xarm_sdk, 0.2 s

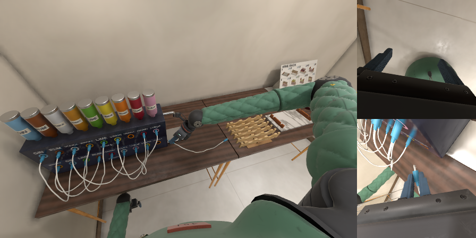R 570 -114 966, 10 60 -79, 69 -61 -38, 13. L 440 242 430, 0 0 -100, 0 -100 0, 110. Base. Camera 136 -26 1607, 66 -19 -72, -28 -96 0
right.set_servo_cartesian([570.3, -114.1, 966.3, -154.4, -28.6, 35.6])
right.set_gripper_position(98)
left.set_servo_cartesian([439.6, 242.1, 429.6, -179.9, 0.1, 0.0])
left.set_gripper_position(850)
base.move(0.0, 0.0, 0.0)

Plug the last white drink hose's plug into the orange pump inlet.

right.set_servo_cartesian([566.3, -106.5, 945.1, -149.8, -27.1, 28.0])
right.set_gripper_position(1)
left.set_servo_cartesian([439.7, 242.2, 429.1, -179.9, 0.1, 0.0])
base.move(-0.1, 0.1, 0.0)
